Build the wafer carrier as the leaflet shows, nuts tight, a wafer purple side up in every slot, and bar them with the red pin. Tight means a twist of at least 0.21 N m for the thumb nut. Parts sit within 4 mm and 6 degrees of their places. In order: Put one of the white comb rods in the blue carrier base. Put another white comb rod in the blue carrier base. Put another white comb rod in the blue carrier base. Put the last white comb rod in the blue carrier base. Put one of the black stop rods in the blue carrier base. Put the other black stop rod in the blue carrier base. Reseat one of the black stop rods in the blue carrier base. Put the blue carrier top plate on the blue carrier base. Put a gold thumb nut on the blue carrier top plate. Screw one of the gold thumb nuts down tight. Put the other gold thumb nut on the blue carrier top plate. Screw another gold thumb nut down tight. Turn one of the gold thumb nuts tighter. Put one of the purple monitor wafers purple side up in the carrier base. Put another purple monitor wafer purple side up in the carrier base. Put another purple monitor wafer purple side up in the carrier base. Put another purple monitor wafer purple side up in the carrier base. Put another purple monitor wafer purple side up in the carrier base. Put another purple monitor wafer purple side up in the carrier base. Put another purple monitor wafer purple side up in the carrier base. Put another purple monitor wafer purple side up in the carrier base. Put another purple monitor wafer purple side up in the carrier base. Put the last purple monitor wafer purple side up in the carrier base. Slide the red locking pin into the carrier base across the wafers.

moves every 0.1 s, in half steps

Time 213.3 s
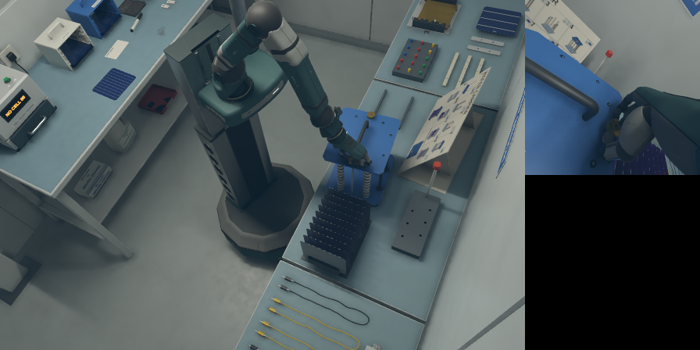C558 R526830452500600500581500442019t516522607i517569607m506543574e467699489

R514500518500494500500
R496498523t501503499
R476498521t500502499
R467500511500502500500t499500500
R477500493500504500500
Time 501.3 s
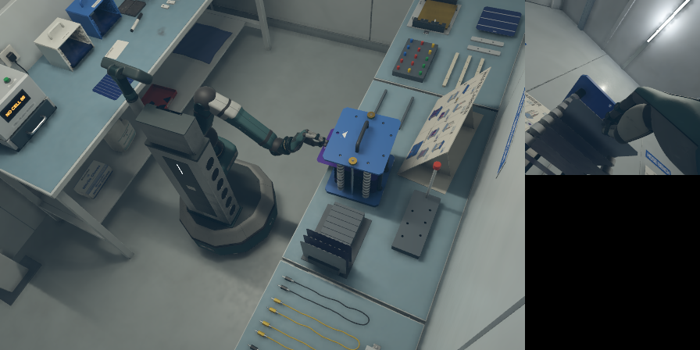C558 R502854491589505455505400499000t516540624i525551625m508550625e386831544

R526500488505500510500
R519500490503500508500
R514500493
R507500495502500504500
R504500498
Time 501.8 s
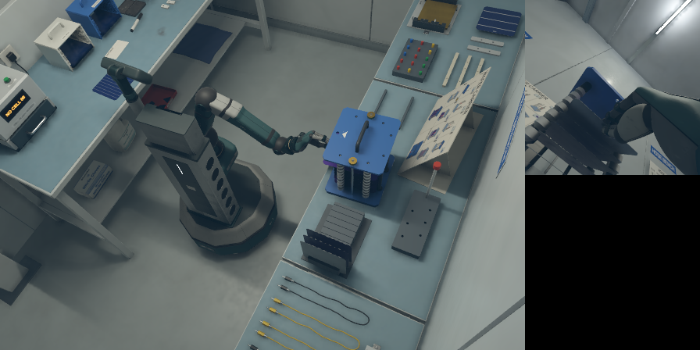C558 R507854488589511455511401496000t516540624i525551625m508550625e388831543

hold
hold
hold
R504502496500500503500
R508502494499502504500
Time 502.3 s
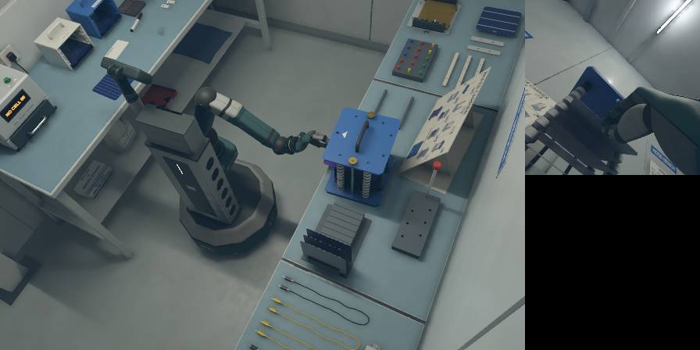C558 R508854488589512455512401496000t516540624i525551625m508550625e388831543

R511500491
R511498491
R511498491
R511500494t504521491i497493497
R508500494
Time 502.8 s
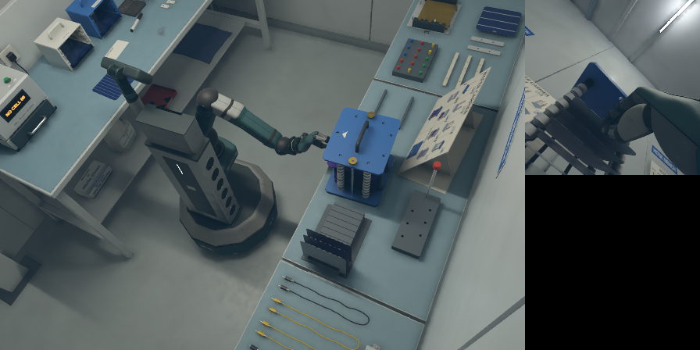C558 R510854486588513455513401496000t516540624i524551625m508550625e390832542

R507500495
R504500496
hold
hold
R500500497501500501500t502516494i499494498m497490495
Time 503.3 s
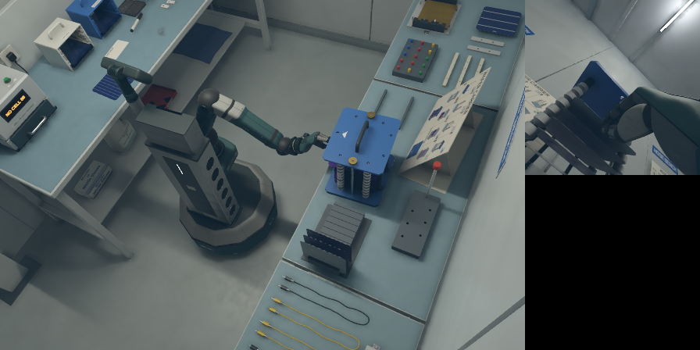C558 R511854486588513455513401496000t517540624i524551625m508550625e390832542

R500500497503500500500t501506498i500498499m499497498
Rt500499500i500501500m500501500
R500500500503498500500t500497500i500503500m500503500
Rt500495500i500505500m501505500
R499498501501498499500t499493500i500509500m500509500
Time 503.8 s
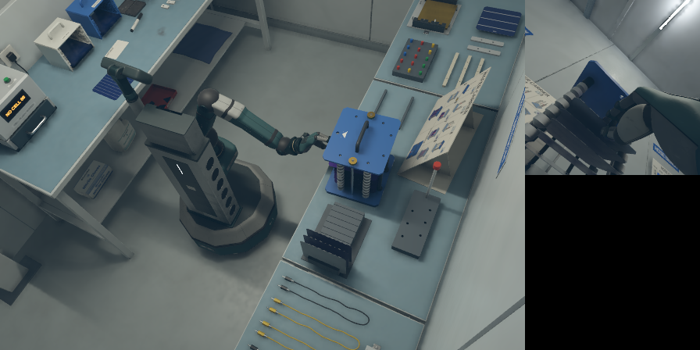C558 R511854486589514456513401494004t517536624i524555625m509555625e390832542

R492500503t499496500i499506500m499507500
R483498507t499500500m498503500
R479492508500500500500m498500500
R483490507i500499500
R490486505
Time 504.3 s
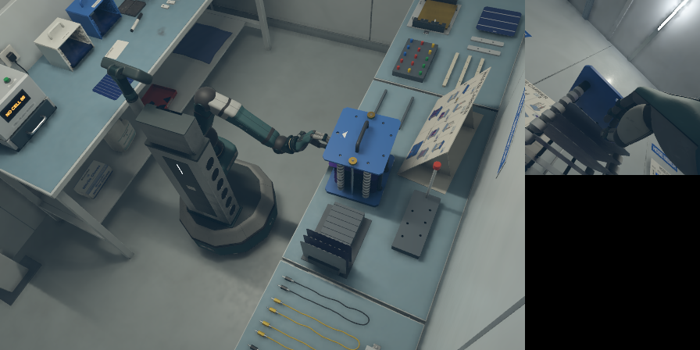C558 R508852488589514456512401494010t515534624i523560626m507560625e387831543

R501486501
R513490498
R519498493
R519500493
R517500493
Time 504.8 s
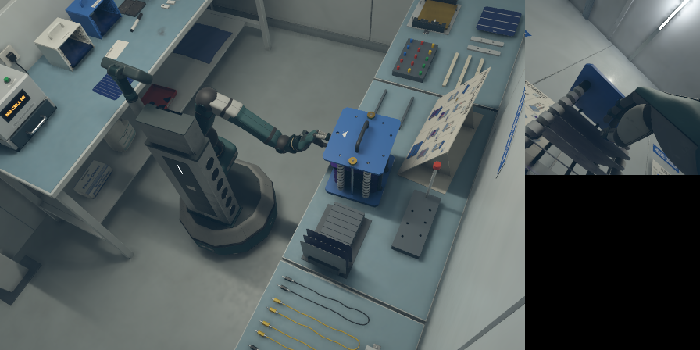C558 R511851486589514456512401494010t515535624i524559626m507560625e388832543

R512498495
R511500494
R508500497
R505502497
R503500500
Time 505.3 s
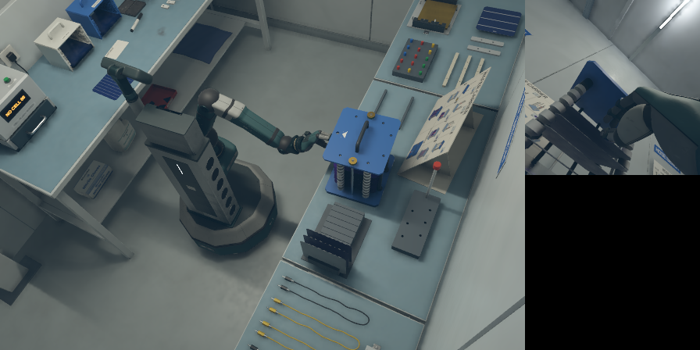C558 R513851485589514456512401494010t515535624i524559626m507560625e390832542

hold
R497500503
R495500503
hold
hold
hold
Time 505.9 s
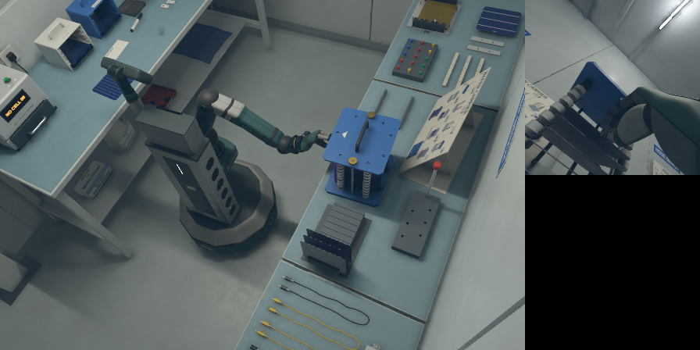C558 R513851486589514456512401494010t515535624i524559626m507560625e390832542

R485500505m500499500
R472500513
R466498520499500501500
R472502529496500504500
R493506550488500511500
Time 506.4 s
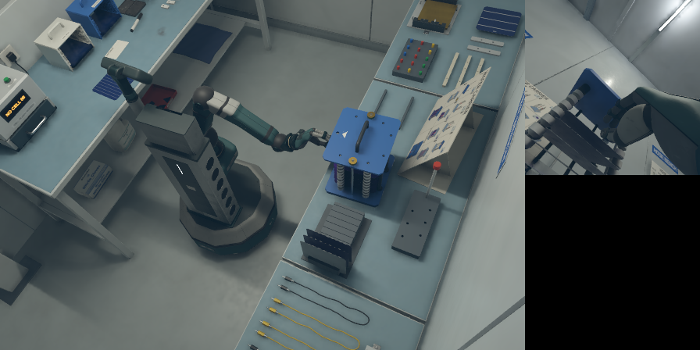C558 R507851490589514456514401495010t515534624i524559626m507559625e384830545

R519512573480500520500
R537516591472498526500
R544518601466498529500
R549518608462496528500
R551518609461494526500
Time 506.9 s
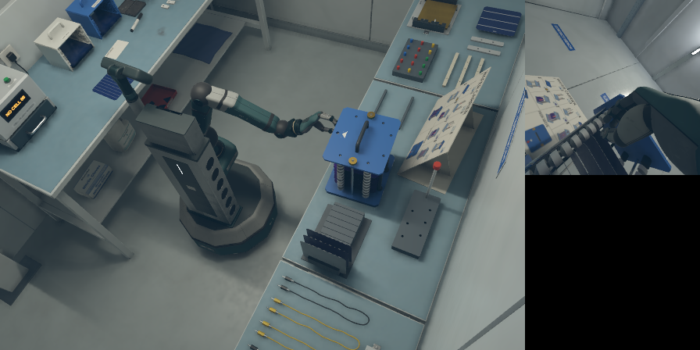C558 R515855511585521452534408520009t515534624i524559626m507559625e383829549

R549520610459494525500
R549520610458492524500
R549520610456492523500
R549520610455490521500
R551522612454490518500
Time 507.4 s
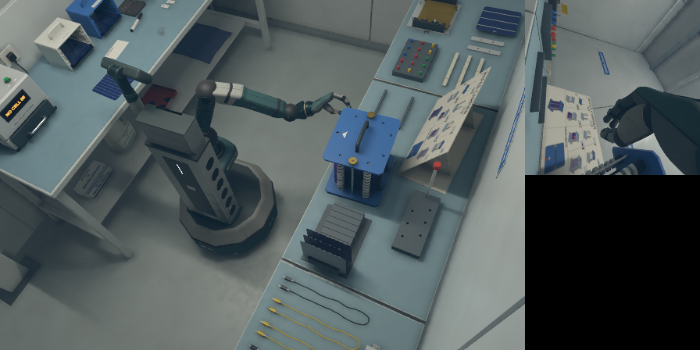C558 R527860535584521449548429551009t515534624i524559626m507559625e388831553

R549520610454488518500
R549522610454488516500
R548520609451488513500
R549524610450488512500
R548522609451486510500
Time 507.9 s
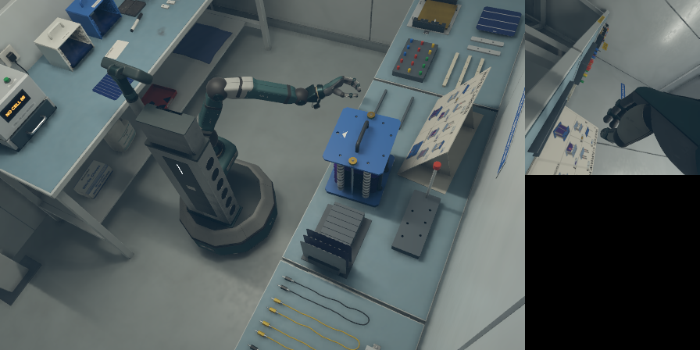C558 R541866564586510450550468581009t515534624i524559626m507559625e399835558

R545522606454486510500
R543520597456488507500
R531514573469490505500
R523510550482494503500
R509502526492496501500
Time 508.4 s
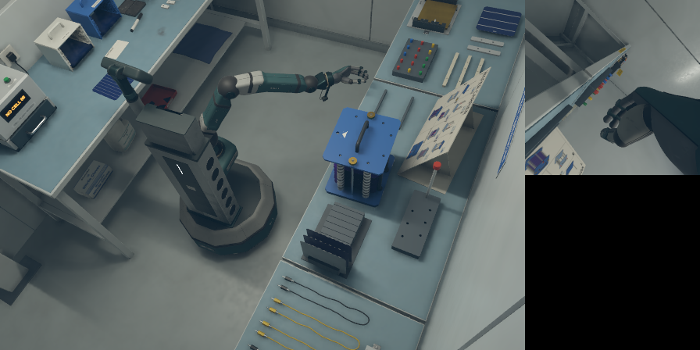C558 R551869584590501457543499590009t515534624i524559626m507559625e408840564

hold
hold
hold
hold
R500500500 B497500500
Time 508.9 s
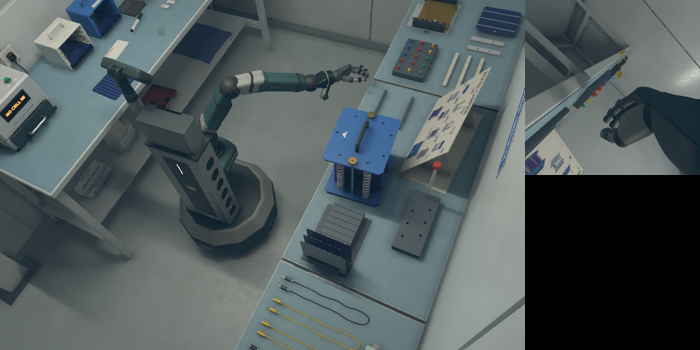C558 R551870586591500457543500591009t515534624i524559626m507559625e409840564

B492500500
B486500500
B479500500
R500500500 B473500500
B467500500
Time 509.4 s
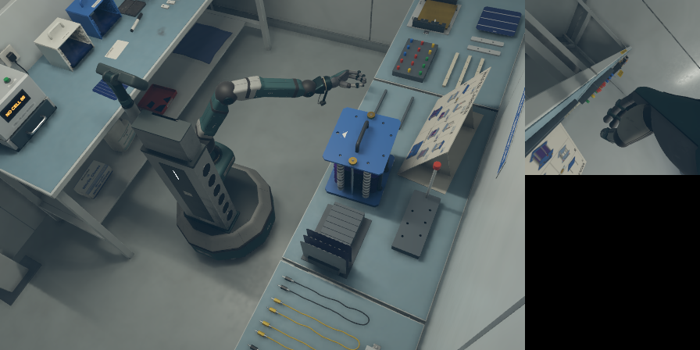C558 R547870576590500457543500590009t515534624i524559626m507559625e405840557

B462500500
B456500499
B451500499
B447500499
B443500499
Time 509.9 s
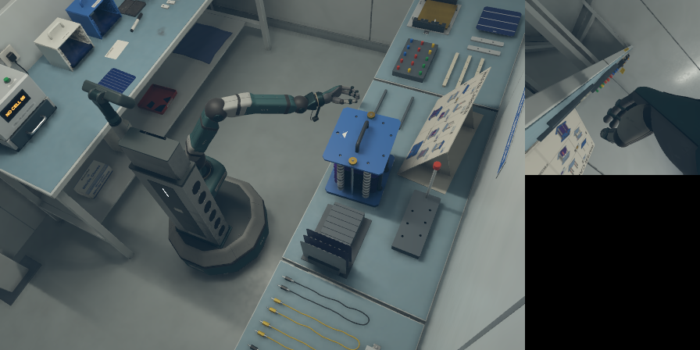C558 R537870554590500457543500590009t515534624i524559626m507559625e396841536

B438500499
B434500499
B431500500
B429500500
B426500499
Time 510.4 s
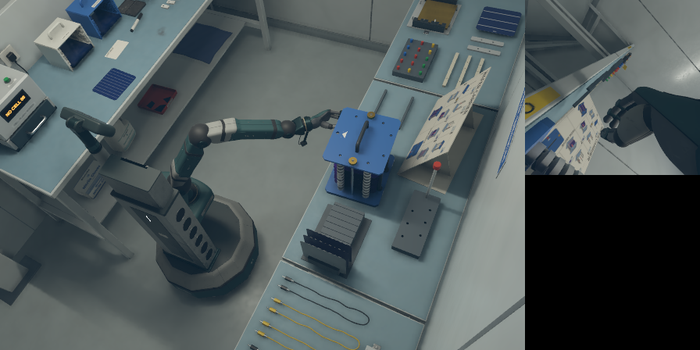C558 R522870522590500457543500590009t515534624i524559626m507559625e381841505

B424500499
B423500499
B423500499
B422500499
B422500499
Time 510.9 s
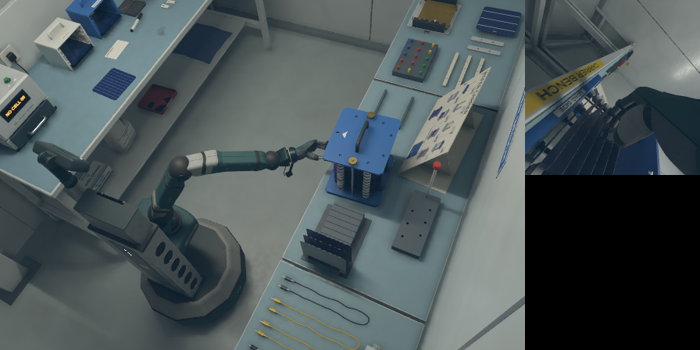C558 R505870485590500457543500590009t515534624i524559626m507559625e365841468

B423500499
B425500499
B427500499
B428500499
B431500499
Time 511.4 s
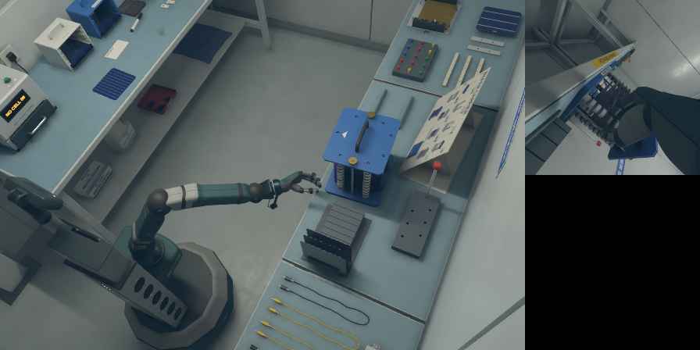C558 R489870449590500457543500590009t515534624i524559626m507559625e348841433

B434500499
B438500500
B442500500
B447500500
B451500499
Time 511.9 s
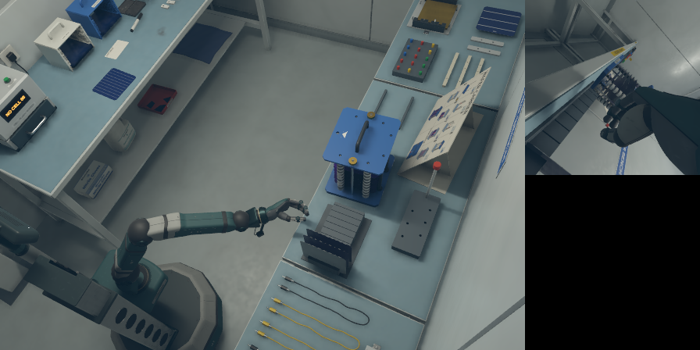C558 R476870422590500456544500590009t515534624i524559626m507559625e335841404

B456500499
B462500499
B468500500
B473500500
B479500500
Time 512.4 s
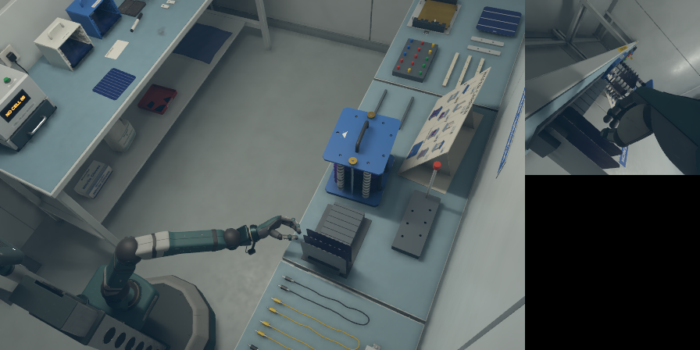C558 R469870405590500456544500590009t515534624i524559626m507559625e327841387

B485500500
B491500500
hold
hold
hold
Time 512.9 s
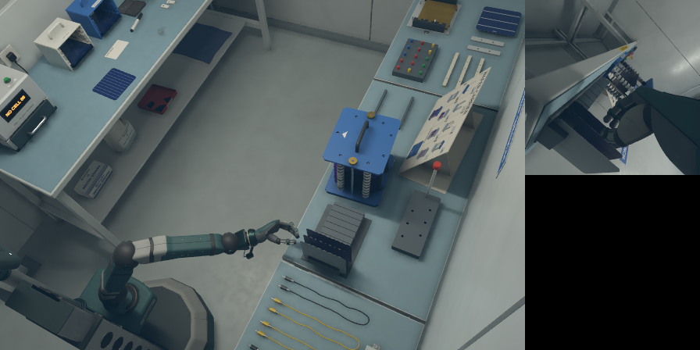C558 R468870402590500456544500590009t515534624i524559626m507559625e325841383

hold
R513500506
R528502511
R545504513
R553502510
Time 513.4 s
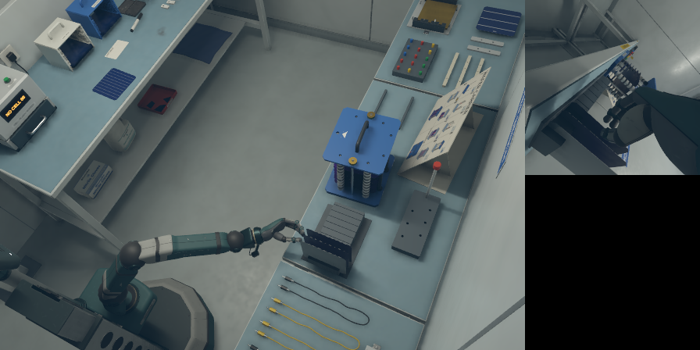C558 R474870404590500456544500590009t515534624i524559626m507559625e329844384

R550502501
R535500494500502500500
R515498495
hold
hold
Rt500504500i500495500m500495500
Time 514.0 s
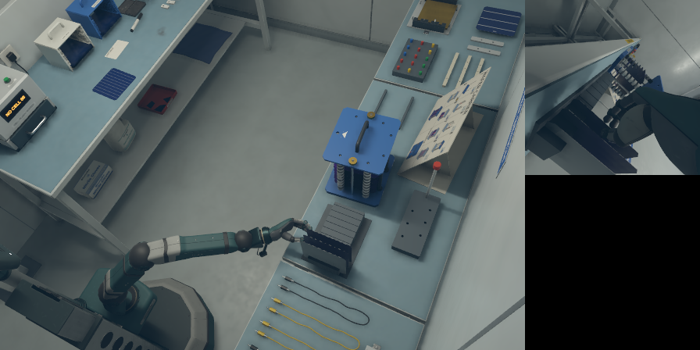C558 R480870403590500456544500590009t515534624i524559626m507559625e336849385

R500500500
Rt500504500i500494500m500495500
Rt500504500i500495500m500495500
Rt500504500
Rt499500500m500499500
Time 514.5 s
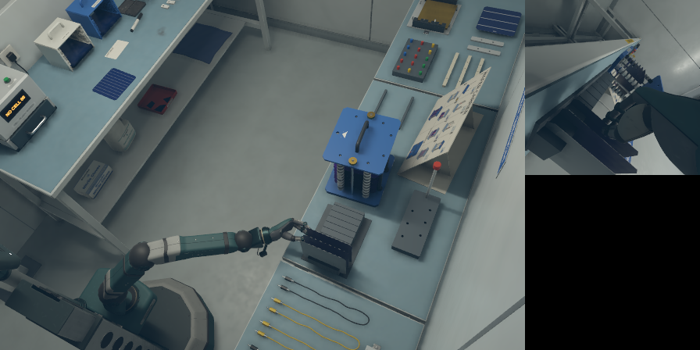C558 R480870403590500456544500590000t516539625i524552626m507552626e336849385

Rt500508497i499495498m499497498
Rt502517493i498492496m499493495
Rt503522490i497490495m499491494
Rm499491495
Ri497489495m499490495
Rt502520492
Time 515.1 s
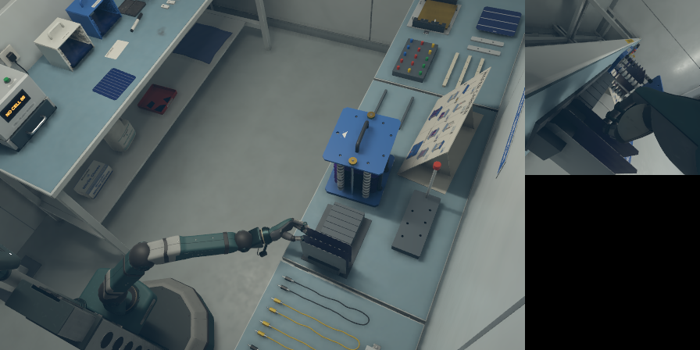C558 R480870403590500456544500590000t516541623i524551625m507551625e336849385

R500500497i497489496
hold
hold
hold
R500486500
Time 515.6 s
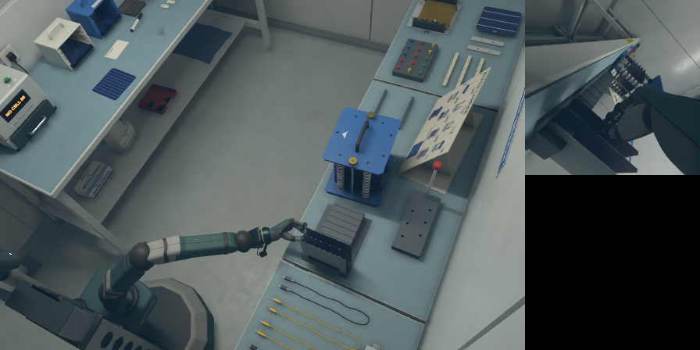C558 R480870403590500455545500590000t515541624i523551626m507551625e336849385

R500470500
R499452501
R495448503
R475454510500498500500
R450468520499496499500
